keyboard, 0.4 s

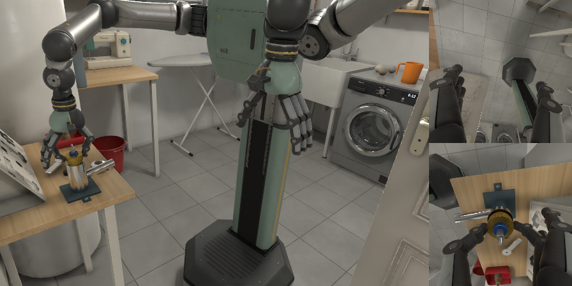R -403 441 781, 0 100 0, -81 0 -59, 41, tips 0 -30 145, 23 78 145, 0 28 146, -23 77 145. L 126 241 556, 0 100 0, -73 0 69, 126, tips 0 76 145, 23 -74 147, 0 -74 147, -23 -74 147. Base. Camera 573, 2 44 90, 100 -5 0

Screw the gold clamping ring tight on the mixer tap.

R> d1 q20 z2 thumb 0 -13 3 middle 0 19 5
